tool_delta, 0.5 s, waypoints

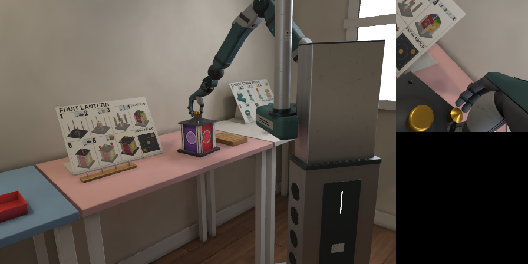R -20 268 1458, -3 100 -2, -75 0 67, 29, tips 15 25 124, 21 69 125, 4 69 125. Base. Camera 437, -1 24 97, 100 4 0

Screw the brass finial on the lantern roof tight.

R503499501495469455499t500499500i500501500m500500500 B500500500
